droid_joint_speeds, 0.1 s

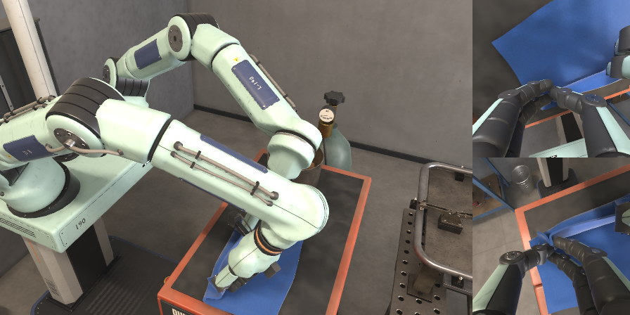R joints -7 56 -4 63 -49 109 -90, 619 -195 38, -44 -1 -90, 35 92 -18, 0, tips 0 -7 176, 15 12 178, -15 2 177. L joints -30 62 -11 62 -29 93 69, 616 -50 41, -25 -2 -97, -31 -94 10, 0, tips 0 7 173, 15 -6 175, -15 -11 177. Torso joints 530. Camera 827 -612 701, -34 73 -59, 91 42 0

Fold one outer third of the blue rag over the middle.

[0.03, 0.01, -0.02, -0.06, -0.03, 0.04, -0.07, 0.88, 0.000, -0.092, 0.008, 0.000, 0.086, 0.003, 0.000, 0.090, 0.005, 0.03, -0.02, -0.01, 0.02, 0.00, -0.01, -0.03, 0.84, 0.000, 0.084, 0.011, 0.000, -0.081, 0.011, 0.000, -0.090, 0.010, 0.000]
